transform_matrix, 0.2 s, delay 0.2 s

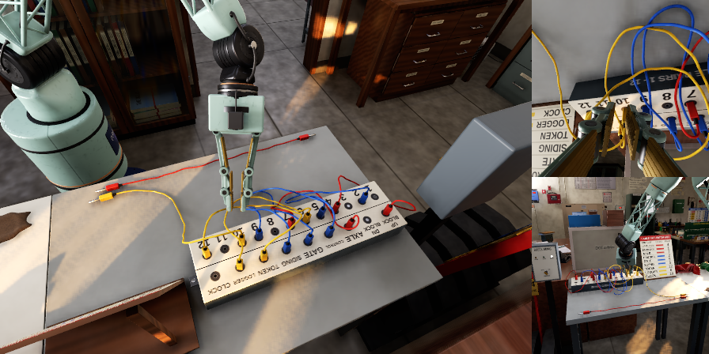R 465 -631 127, -24 -61 -76, 93 -38 1, 19. Base. Camera 365 -995 700, 26 56 -79, 93 -37 5
matrix: 0.292 0.926 -0.240 0.465 0.699 -0.378 -0.607 -0.631 -0.653 0.009 -0.758 0.127; gripper: 0.019
base: 0.000 0.000 0.000

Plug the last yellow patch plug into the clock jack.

matrix: 0.409 0.788 -0.460 0.449 0.573 -0.614 -0.543 -0.541 -0.710 -0.042 -0.703 0.148
